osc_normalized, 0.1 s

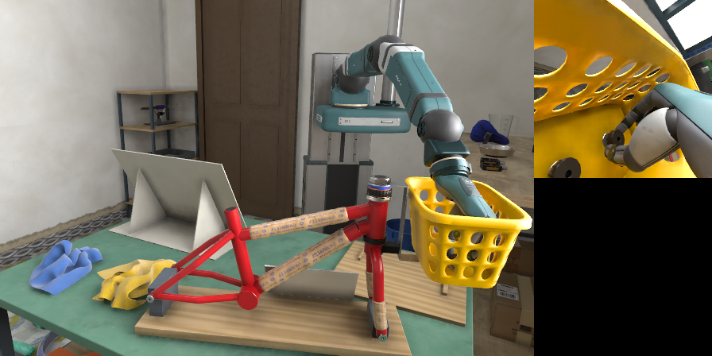R 837 25 938, 7 -21 -98, 95 31 0, 10, tips 15 28 124, 15 62 125, 7 45 62. Base. Camera 1439 -322 1234, -97 2 -26, 2 100 2

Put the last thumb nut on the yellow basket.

[0.000, 0.000, 0.000, 0.000, 0.000, 0.000, 0.77, -0.007, -0.013, 0.000, 0.000, 0.020, 0.000, 0.000, 0.000, 0.000, 0.000, 0.000, 0.000]
